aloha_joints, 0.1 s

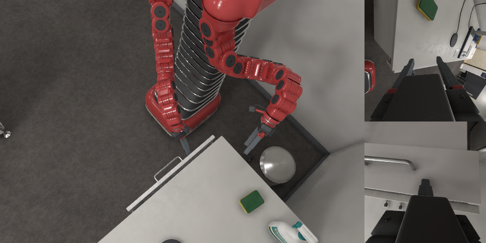R joints -46 10 -5 17 19 -18 138, 418 421 110, 14 77 -62, -99 12 -7, 0. L joints 86 13 29 29 109 -34 74, 272 588 345, 65 14 -74, 68 32 66, 60. Torso joints 677. Camera 739 561 1395, -29 -21 -93, -75 66 9
[1.502, 0.232, 0.512, 0.506, 1.900, -0.596, 1.296, 0.75, -0.806, 0.181, -0.095, 0.293, 0.333, -0.315, 2.408, 0.00, 0.677]

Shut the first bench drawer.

[1.502, 0.232, 0.511, 0.505, 1.900, -0.597, 1.296, 0.75, -0.816, 0.210, -0.107, 0.253, 0.311, -0.287, 2.422, 0.00, 0.677]
